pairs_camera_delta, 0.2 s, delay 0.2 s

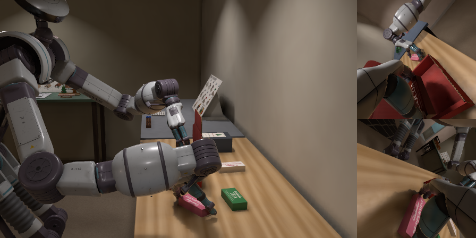R 56 278 1170, 33 81 49, -65 -18 74, 119, tips 21 -22 147, 30 138 149, 6 138 150. L 19 106 1448, 33 90 27, -14 -24 96, 116, tips 21 11 153, 30 -127 154, 6 -123 155. Base. Camera 566, 0 -97 -23

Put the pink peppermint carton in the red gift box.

R: position x=+0 y=+0 z=+0 rotation rx=+0.1 ry=+0.0 rz=+0.0 thumb thumb_x=+0 thumb_y=-1 thumb_z=+0 index index_x=+0 index_y=+0 index_z=+0 middle middle_x=+0 middle_y=+0 middle_z=+0 | L: position x=+13 y=+25 z=-44 rotation rx=-0.5 ry=+2.4 rz=+0.5 grip=-15 thumb thumb_x=+0 thumb_y=-19 thumb_z=+4 index index_x=-1 index_y=+11 index_z=+3 middle middle_x=+0 middle_y=+7 middle_z=+1 | base forward=+0 left=+0 turn_left=+0.0
